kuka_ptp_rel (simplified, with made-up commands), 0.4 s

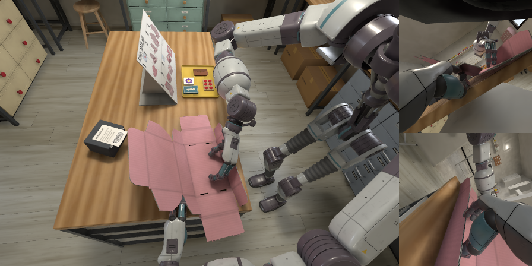R joints 80 47 -82 129 26 -53 5, 576 -1 847, 50 -6 -86, 22 97 5, 83, tips 19 7 153, 28 110 154, 6 109 154. L joints 73 25 -43 45 131 -95 -101, 758 127 808, -18 -72 -67, 16 65 -74, 0, tips 44 -96 117, 40 -134 151, 8 -50 80. Torso joints 457. Base. Camera 774 295 1574, -21 -52 -83, -96 29 6

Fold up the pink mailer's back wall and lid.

R: PTP_REL {A1 0.02, A2 -0.09, A3 0.01, A4 -0.06, A5 0.02, A6 -0.04, A7 -0.02}
R: GRIP(82.8)
R: SET_thumb({thumb_x 2.2, thumb_y -0.4, thumb_z 0.4})
R: SET_index({index_x 1.9, index_y -0.5, index_z 0.2})
L: PTP_REL {A1 -0.02, A2 0.03, A3 0.01, A4 0.06, A5 0.01, A6 0.01, A7 0.01}
L: SET_index({index_x 0.8, index_y -2.0, index_z -0.8})
